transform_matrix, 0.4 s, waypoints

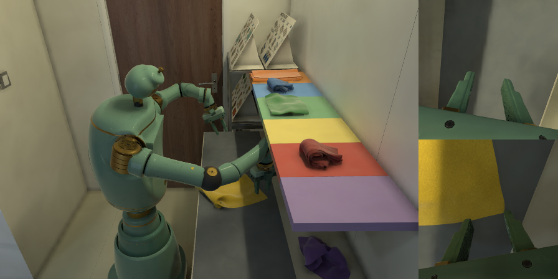R 599 -87 905, -2 -1 -100, 90 43 -2, 45. L 425 266 1016, 40 -15 -91, -91 5 -41, 40. Base. Camera 416 -1172 1767, -4 87 -49, 100 2 -3
right matrix: -0.426 0.904 -0.018 0.599 0.905 0.426 -0.009 -0.087 0.000 -0.021 -1.000 0.905; gripper: 0.045
left matrix: -0.107 -0.912 0.396 0.425 -0.988 0.052 -0.147 0.266 0.113 -0.407 -0.906 1.016; gripper: 0.040
base: 0.000 0.000 0.000

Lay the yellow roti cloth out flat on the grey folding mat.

right matrix: -0.426 0.904 -0.017 0.598 0.905 0.426 -0.006 -0.089 0.002 -0.018 -1.000 0.905
left matrix: -0.107 -0.912 0.397 0.424 -0.988 0.053 -0.144 0.263 0.110 -0.408 -0.906 1.017
base: 0.004 0.009 0.000
